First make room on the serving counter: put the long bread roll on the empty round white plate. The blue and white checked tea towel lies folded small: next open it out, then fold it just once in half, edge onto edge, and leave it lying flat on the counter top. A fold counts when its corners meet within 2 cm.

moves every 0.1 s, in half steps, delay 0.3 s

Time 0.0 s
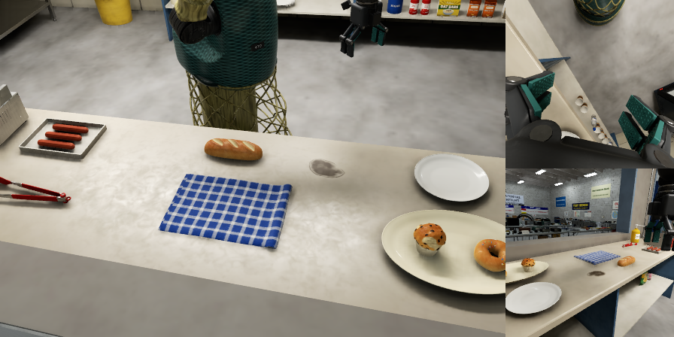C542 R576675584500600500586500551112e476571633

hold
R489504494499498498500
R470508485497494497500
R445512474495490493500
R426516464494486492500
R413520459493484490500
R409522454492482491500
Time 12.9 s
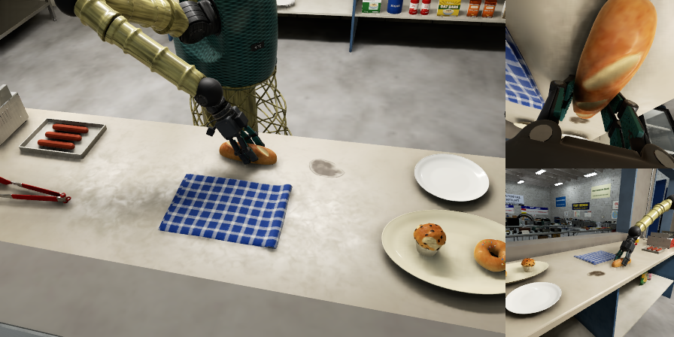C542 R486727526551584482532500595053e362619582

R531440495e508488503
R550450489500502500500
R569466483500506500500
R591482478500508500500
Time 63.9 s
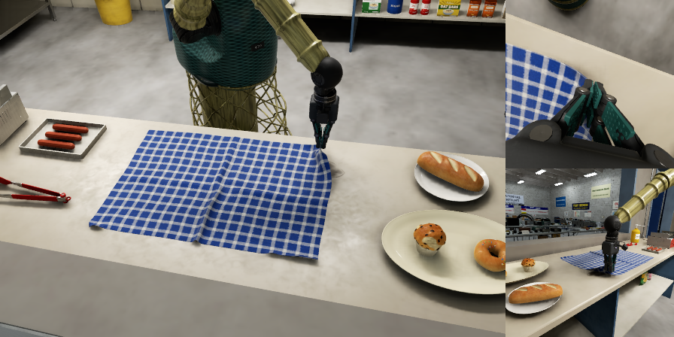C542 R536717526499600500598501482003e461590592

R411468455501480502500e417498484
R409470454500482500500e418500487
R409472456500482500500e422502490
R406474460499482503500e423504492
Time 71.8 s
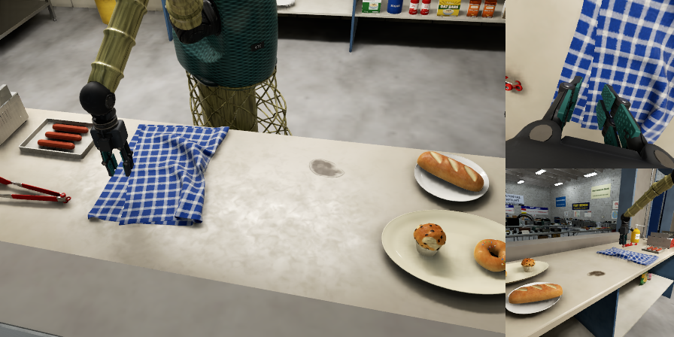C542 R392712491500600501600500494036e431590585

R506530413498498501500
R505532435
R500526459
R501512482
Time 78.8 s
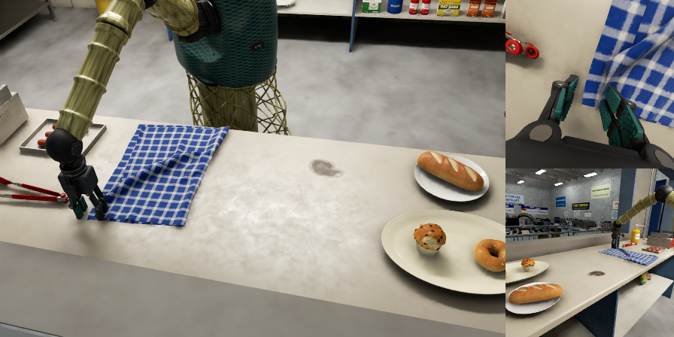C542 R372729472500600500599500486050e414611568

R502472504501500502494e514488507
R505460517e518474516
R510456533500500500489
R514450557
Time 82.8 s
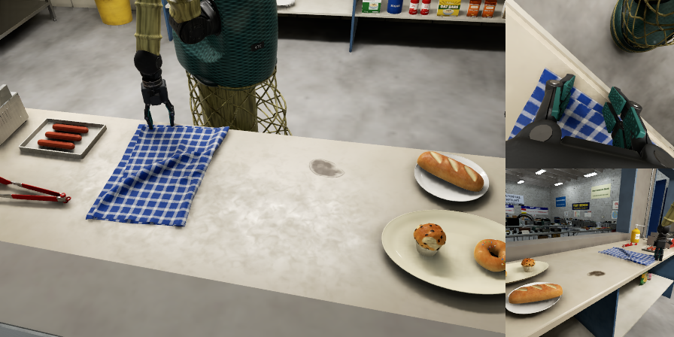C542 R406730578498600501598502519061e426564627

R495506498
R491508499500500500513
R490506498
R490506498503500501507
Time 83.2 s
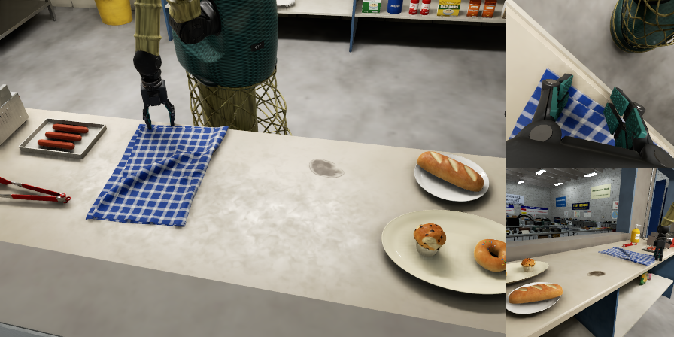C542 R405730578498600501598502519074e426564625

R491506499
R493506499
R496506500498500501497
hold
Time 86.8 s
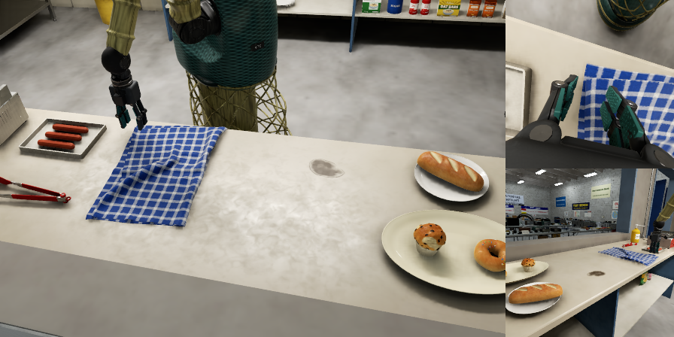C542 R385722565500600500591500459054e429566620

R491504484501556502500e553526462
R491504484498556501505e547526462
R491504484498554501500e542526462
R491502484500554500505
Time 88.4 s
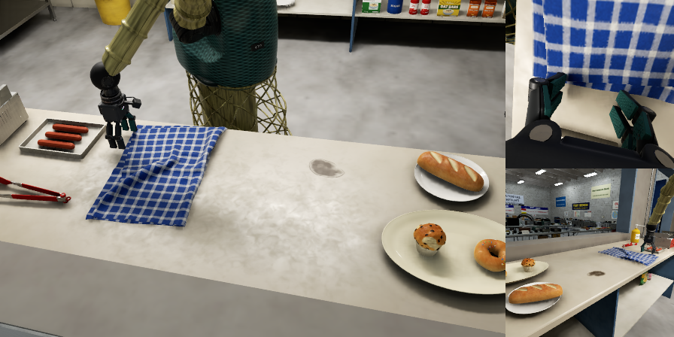C542 R378729554499600502478501402085e456589591

R501506502
hold
R501506502501500502505
R502506504
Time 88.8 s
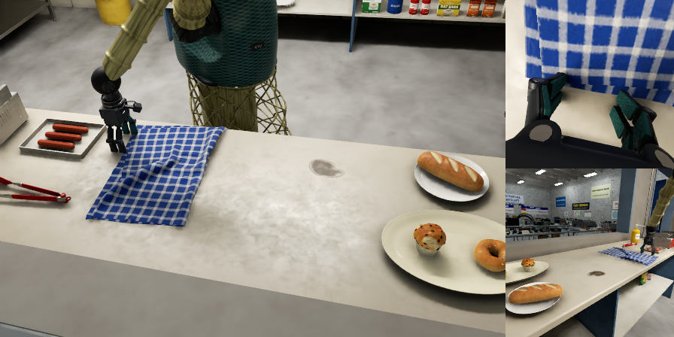C542 R378731554499600501479501402086e455589591

R502508506500500500511
R501508508
R501506508500500500507
R502508510
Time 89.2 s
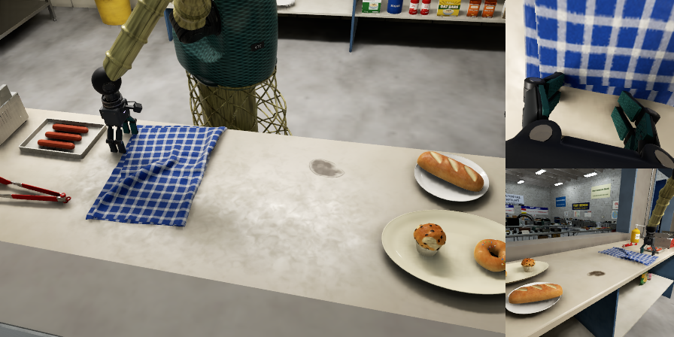C542 R378731554499600502479501402095e455589591

R501508508501500502506
R502506510
R501506508
R502504506500500500497
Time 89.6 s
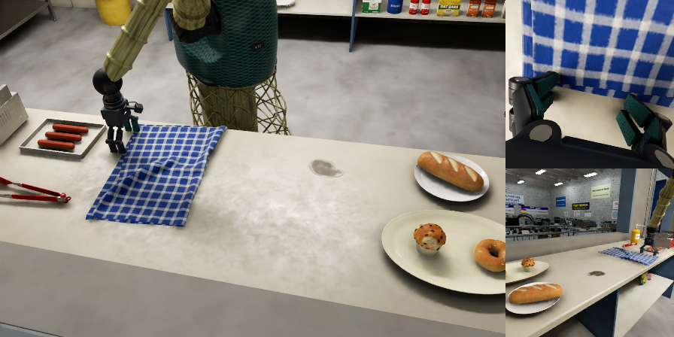C542 R378733555499600501478501402109e454589591

hold
R501504502500498500496
hold
hold
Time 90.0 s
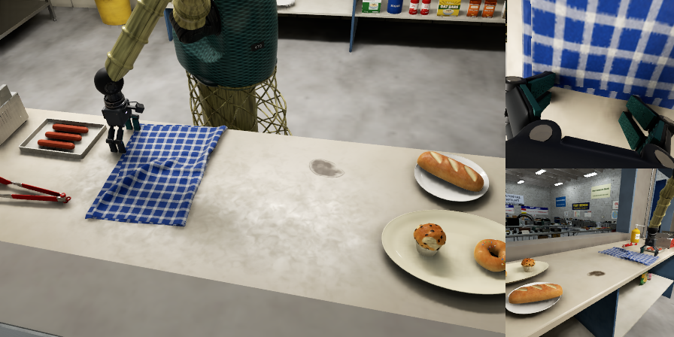C542 R379733557499600501478501402110e454588591

hold
R500490500501500502500
R501474497501500502490
R503464488500496500490
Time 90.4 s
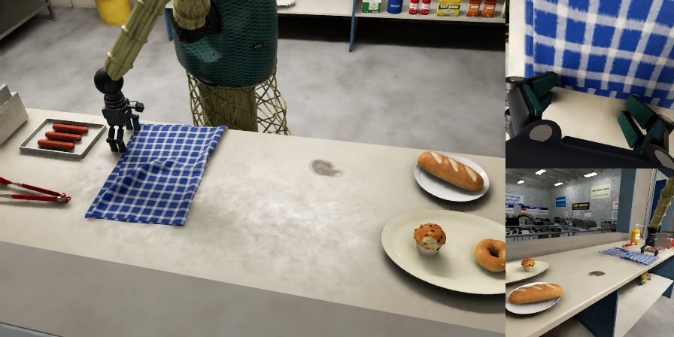C542 R379733557499600501479501402109e453588592

R508460477500490500490
R510454463499486498473
R513452449499482498476
R514462446499472498500e506494508
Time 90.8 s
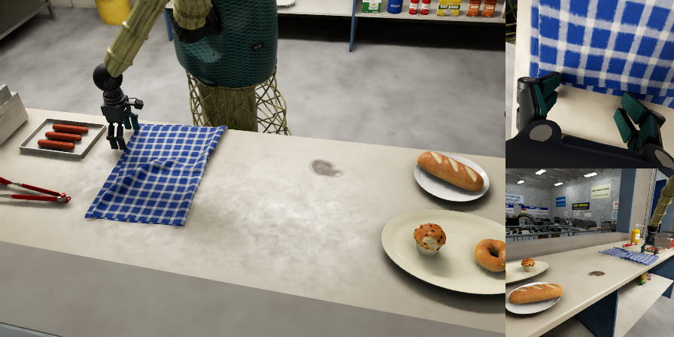C542 R379728555499600501481501402095e457586595

R516476445497462499500e493494505
R514488442498454501500
R516494441500450500500
R516498441500448500500
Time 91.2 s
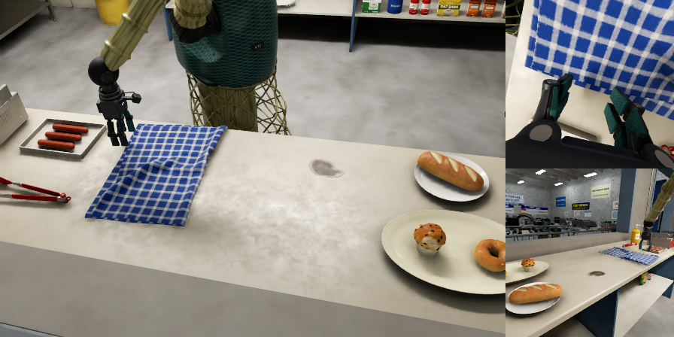C542 R382719544500600500499500400066e458585597

R516500441499448498500
R515498444499448498500
R513498444498448501500
R514500446498448501500
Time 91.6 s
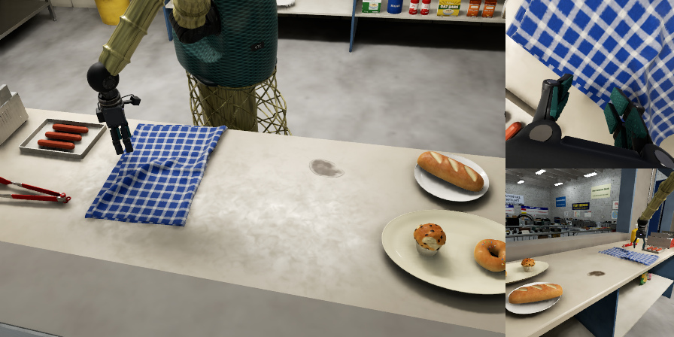C542 R385718531500600500537501407066e452584595

R515502448500452500500e470506487
R517502443500462500500e480514478
R519504437497472499500e488520472
R516504445497484499500e493520475
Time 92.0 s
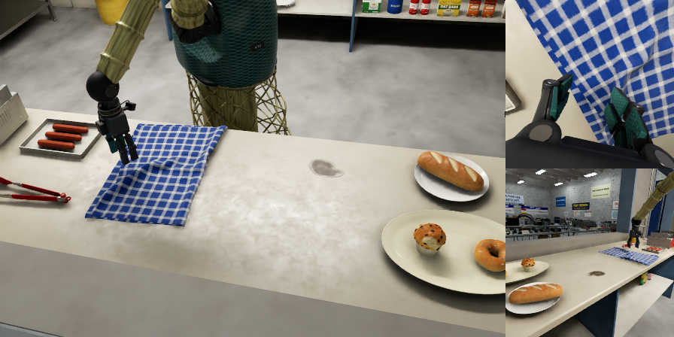C542 R388718519500600500570500429066e444585593

R511504460500492500500e494518481
R505502481e496510491
R502500495e499502498
Re499496503
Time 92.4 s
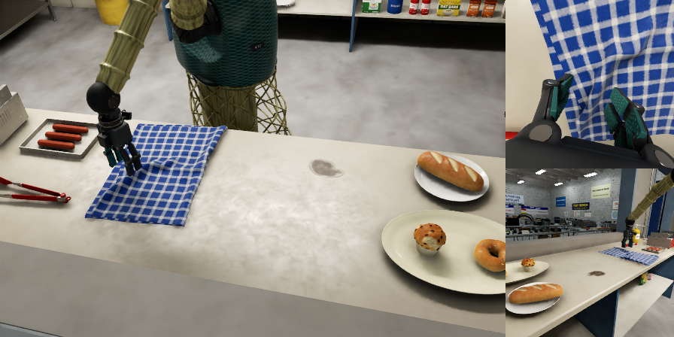C542 R392719506500600500582500443066e443589587

hold
R502500499498500501490
R509512492
R518524486500500500490
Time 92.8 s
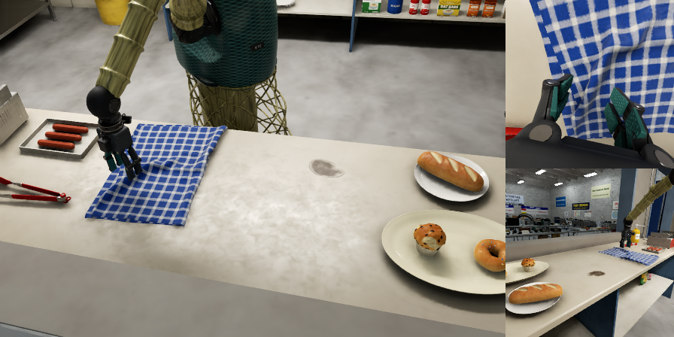C542 R392719505500600500583500444066e443590587

R516532487
R508536494
R504534498
R501530502499500498512
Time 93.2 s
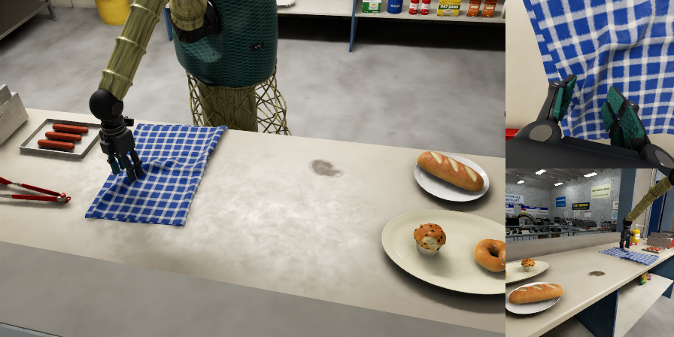C542 R394723502500600500583500444055e443592584

R495520504
R491508508500500500525
R489508509
R489506509500500500513
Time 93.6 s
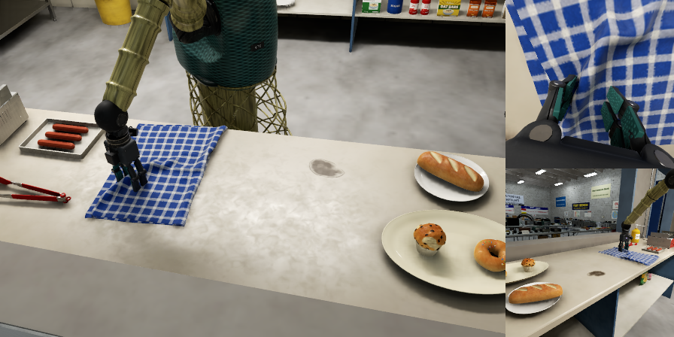C542 R395729502500600500583500444060e442595581

R489508509e497502497
R488508507
R493504505
hold
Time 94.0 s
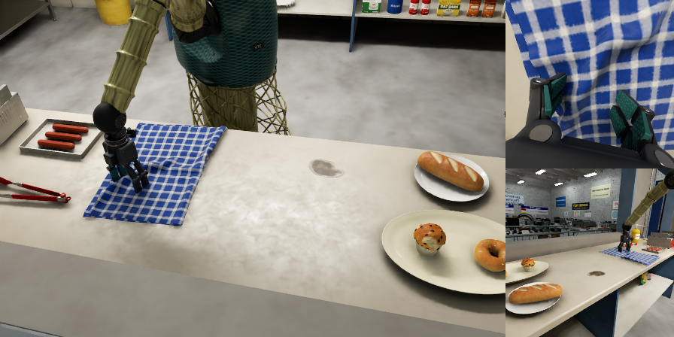C542 R393731504500600500583500444093e440595581

hold
hold
hold
hold
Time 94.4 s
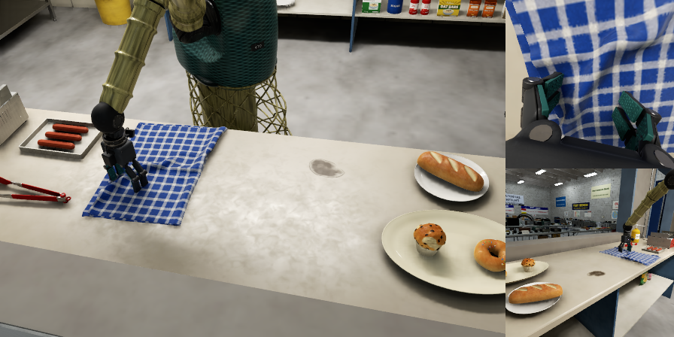C542 R391731504500600500583500444093e440595581

R500490500
R498476501500498500490
R492472497500488500490
R487474490500476500472
R478474485500464500500
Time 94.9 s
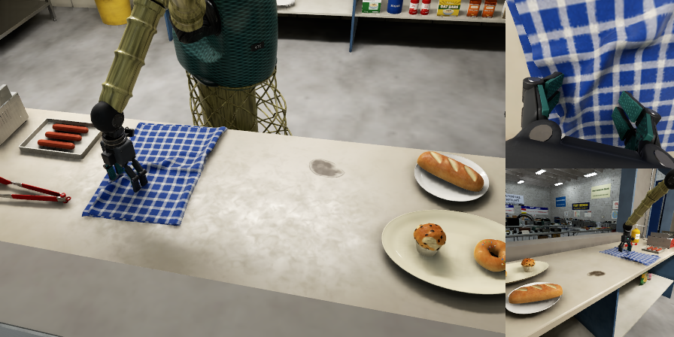C542 R391729504500600500583500444092e440594582

R473472483500456500487
R477474486500462500500
R485480491500474500500
R493488494498486501500
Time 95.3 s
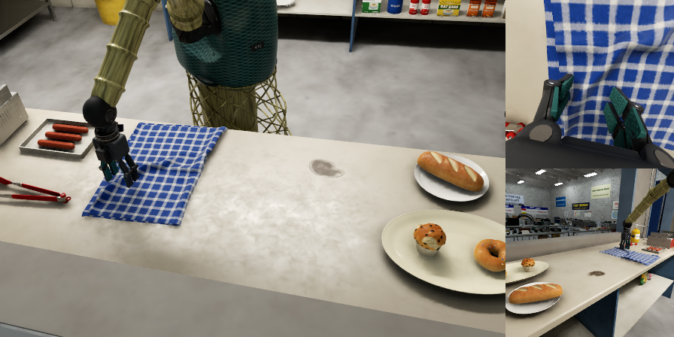C542 R386724501500600500594500467056e432591584

hold
R501500502
hold
hold
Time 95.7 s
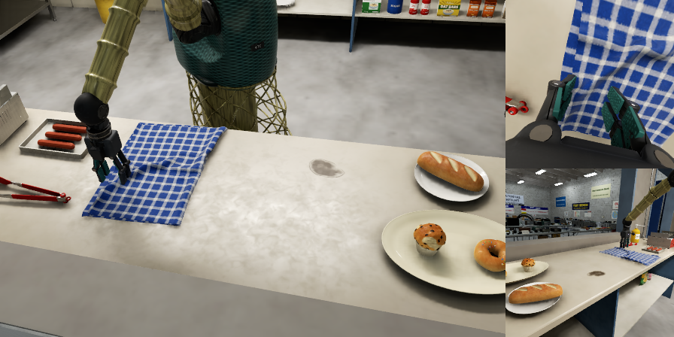C542 R384721500500600500598500479057e428590585

hold
R512510512502500499515
R521522524504500500519
R518528521
R512530512e513512490
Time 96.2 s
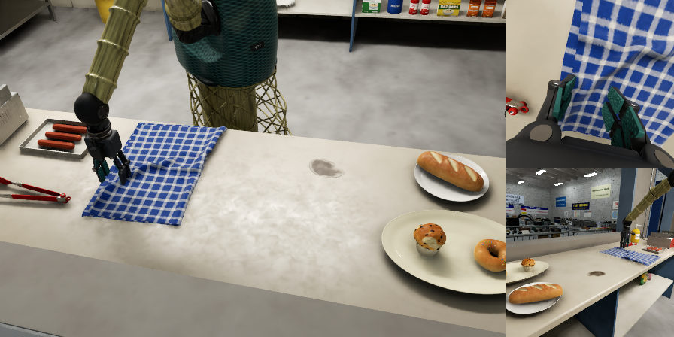C542 R385721500500600500598500479057e428590585

R504530505e507514486
R501526502500500500506e499512487
R498516501e494508492
R494508502500500500507e494504496
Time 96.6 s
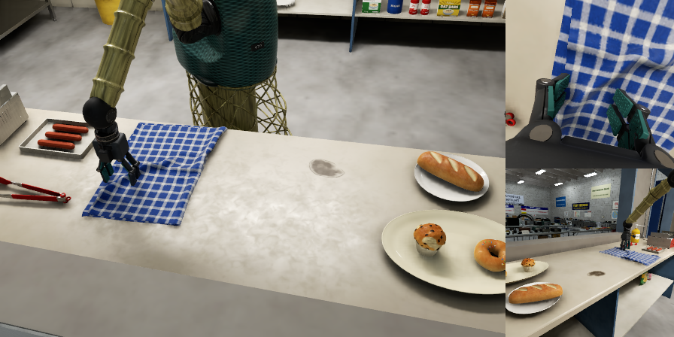C542 R388728504500600502598501479076e431592583

R493506503e494504496
R492506501500500500507e495502498
R493506503e494502496
R493506503501500502507e494502496
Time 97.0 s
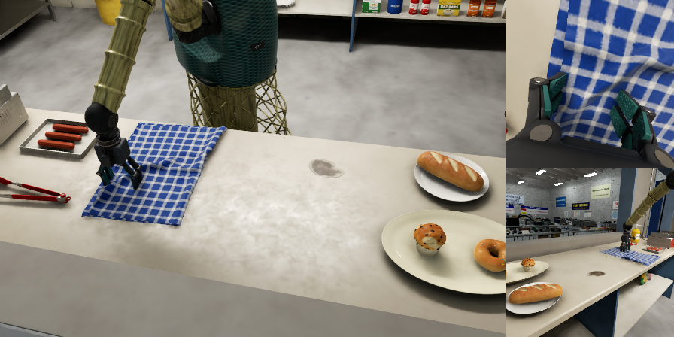C542 R387731504500600502598501479089e430593582

R493508503e494504496
R494506501500500500500e495504498
R494504502
hold
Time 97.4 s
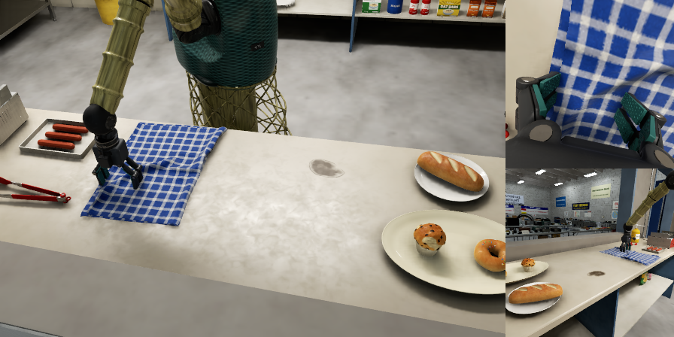C542 R385732504499600502598501479104e428593581

hold
hold
R500484500
R499468498501500502490
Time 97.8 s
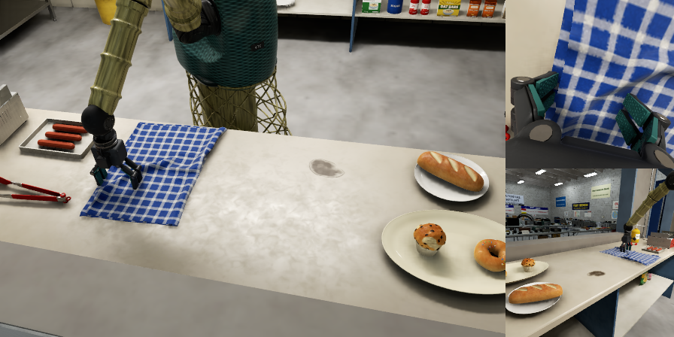C542 R385733505500600501598500479104e427593581

R496460486501500502486
R494460470501500502462
R488472453
R484484444500500500484
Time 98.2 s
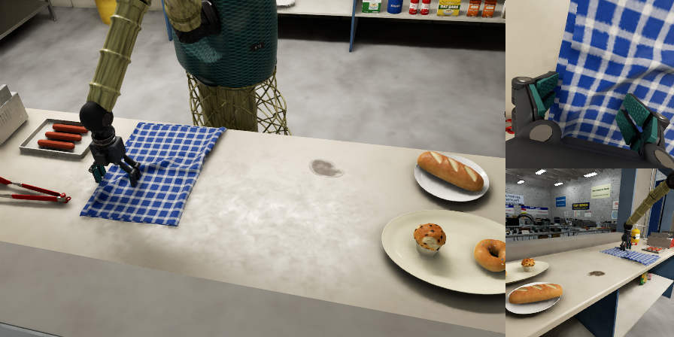C542 R384726502499600502598501479083e428592583

R488498453
R494508470
R496516486
R500520496
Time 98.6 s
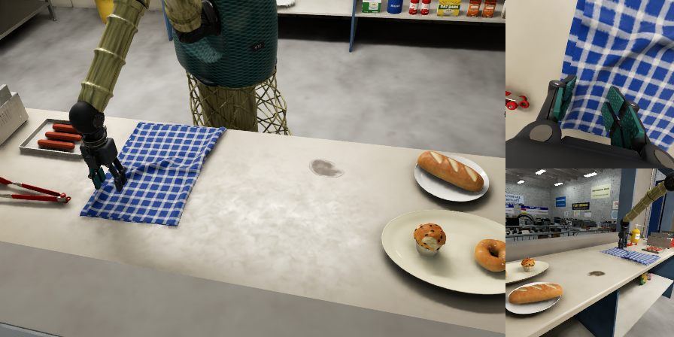C542 R381723492499600502598501479055e427596579

R500524500
R501524502500500500506
R499514503
R496504502500500500509
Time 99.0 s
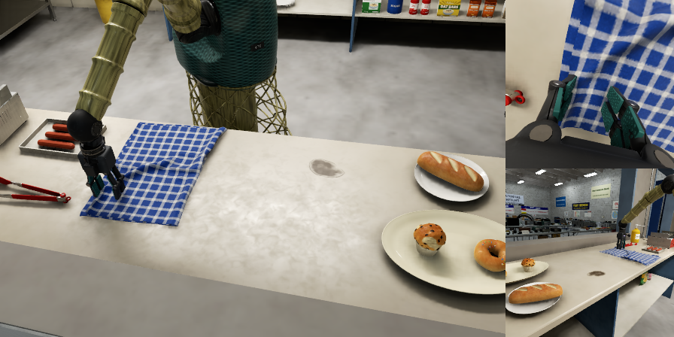C542 R381729490499600502598501479055e425599576

R493506503
R493504503500500500505
R493506503
hold
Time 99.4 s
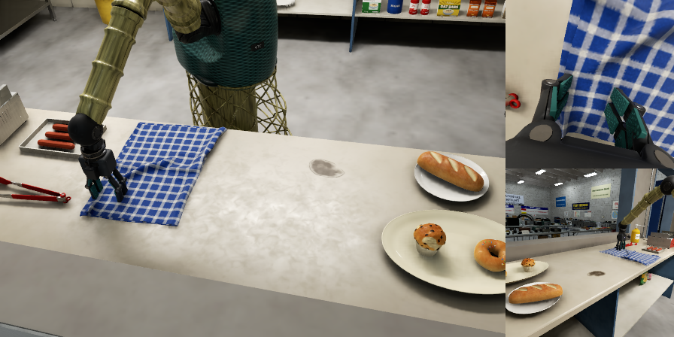C542 R380730491499600502598501479068e424600575

R496504502
hold
hold
hold
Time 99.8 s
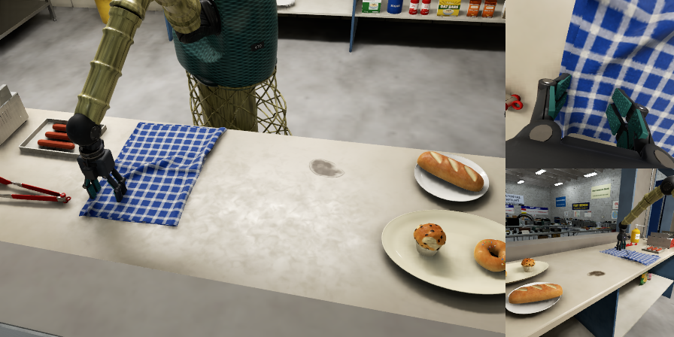C542 R379730491500600502598501479073e424600575

R501488502
R499474498500500500490
R499466477500500500493
R497466453500500500487e508518483
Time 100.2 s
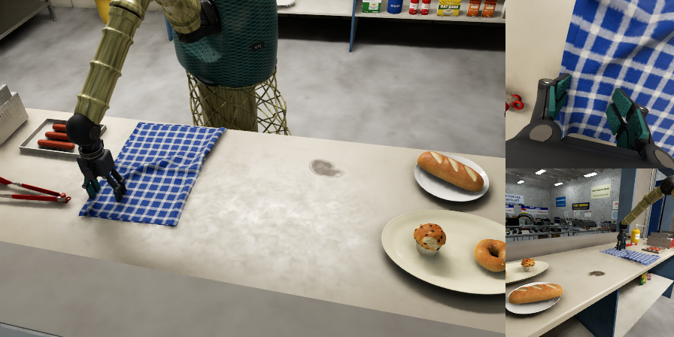C542 R379729491500600502598501479073e424600576

R495478439e504532474
R495492439500500500490e494536472
R495496452e492532475
R497494468e493520483
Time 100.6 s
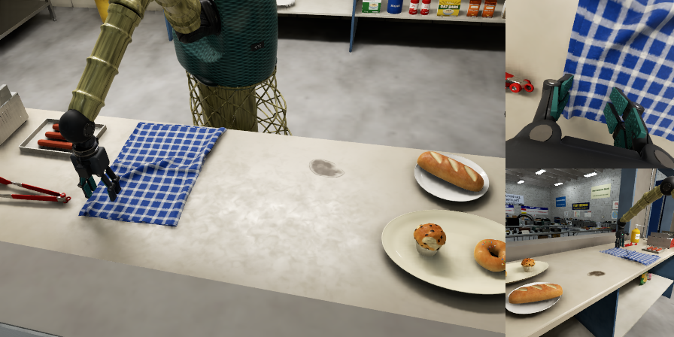C542 R378723480500600502598501479056e424603573

R500496485e497510493
Re500502500
hold
hold
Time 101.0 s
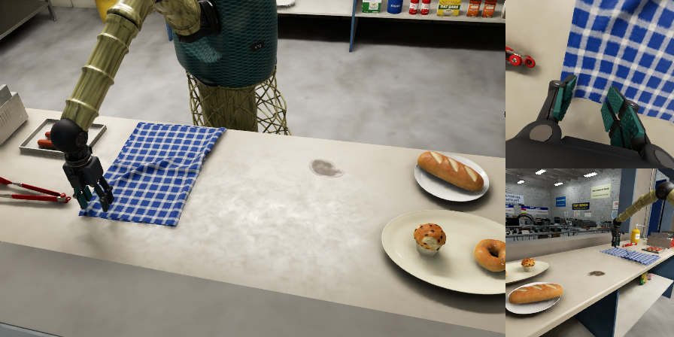C542 R377722474500600502598501479055e423608569

R501510502500500500497
R499522503
R500526500
R502522499
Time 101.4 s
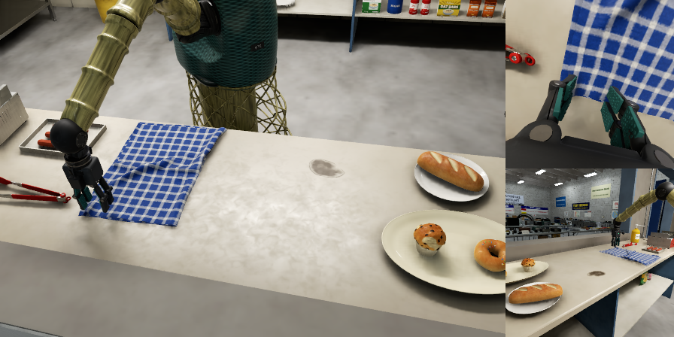C542 R377723474500600502598501479054e423609569

R503518501
R503514503498500501507
R499508503
R497506503500500500513
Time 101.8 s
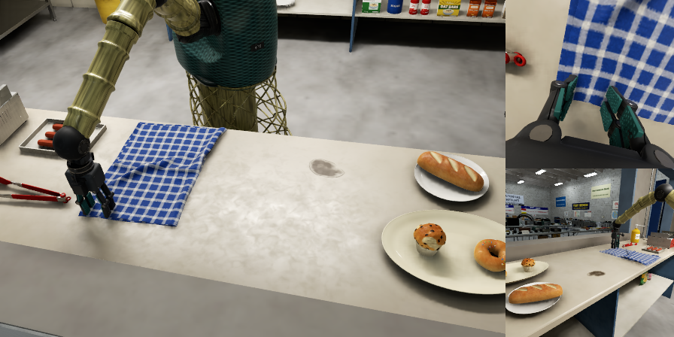C542 R377729474500600502598501479052e422611567

R493506503
R492504501
hold
R498502501
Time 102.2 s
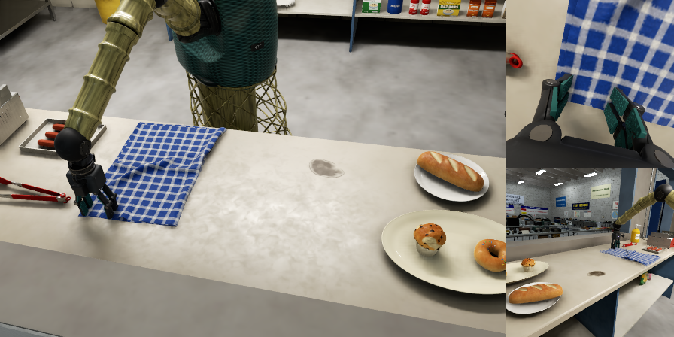C542 R377730474500600501598500479066e422611567

R498486501
R498470501
R501472502
hold
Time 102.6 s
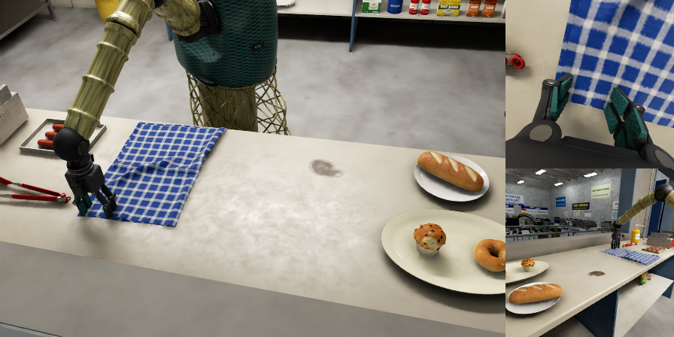C542 R376728474500600502598500479066e421611567

hold
R500500500
R502496504500502500504
R510484518500506500500
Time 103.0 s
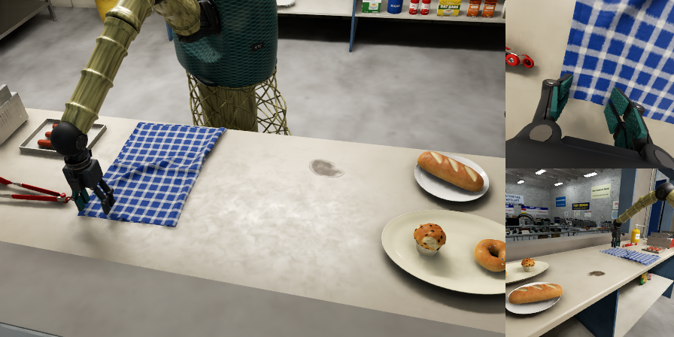C542 R376725474500600502598501479066e422609568

R517472534498514501507
R525464552496524500500
R529466564497534499500
R531478561500544500500
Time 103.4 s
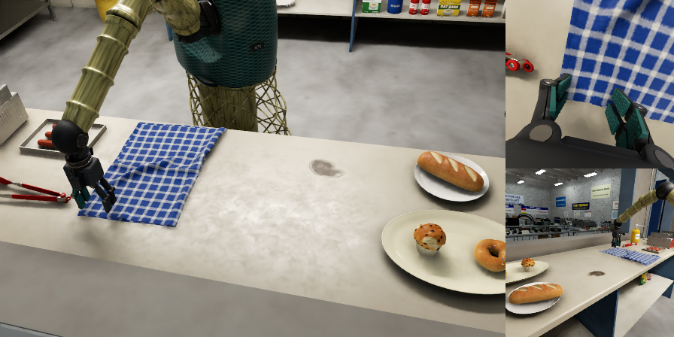C542 R377723478500600501596500474075e424605571

R528492555500552500500
R527500552502556499500
R526498554502556499500e568492516
R526498554502554499500
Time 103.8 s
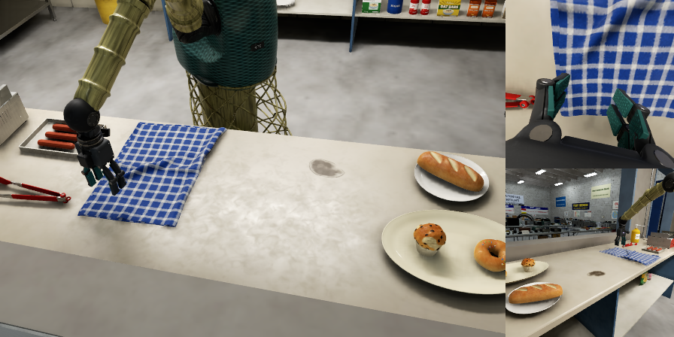C542 R384718491500600499583499444075e435596579

R526498550502554499500
R522498547500556500500
R521500550501554502500
R526500556503544501500
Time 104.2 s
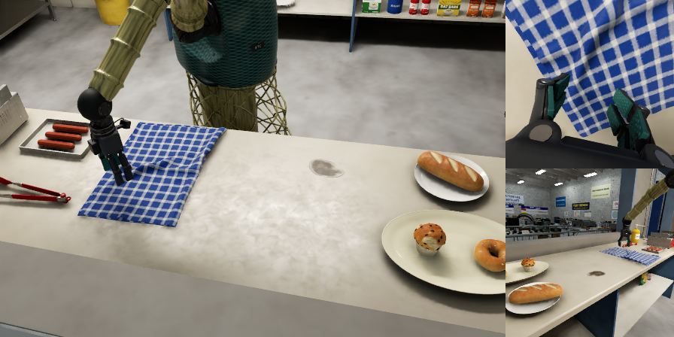C542 R390718504500600499547499412075e449594583

R530498559502532499500e552492525
R526498554500520500500
R520500541500512500500
R512500523
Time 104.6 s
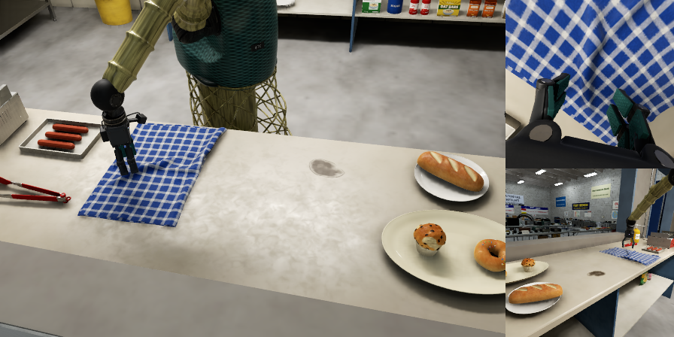C542 R394718514500600500520500402075e461593589

hold
hold
hold
R507514497502500499507
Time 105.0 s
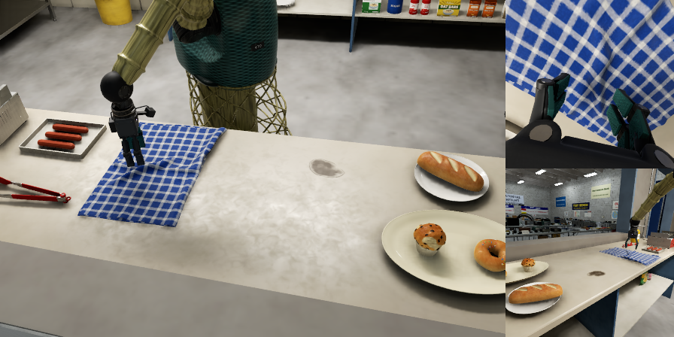C542 R397718520500600499515499401075e465591592

R513528494502500499515
R516538491
R514538492
R509532496501500502500
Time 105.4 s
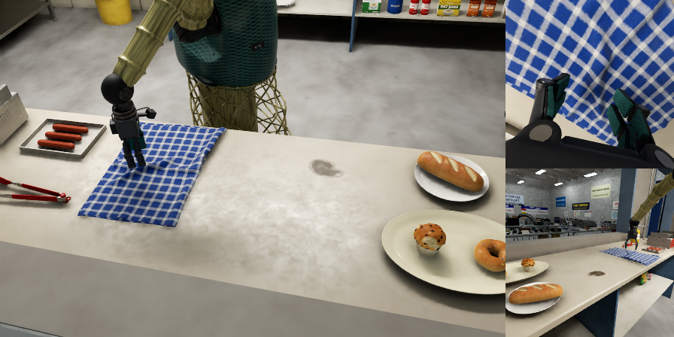C542 R399722519500600501515500401091e465593590

R504528500
R503524501500500500500
R500522500500500500506
R501516497
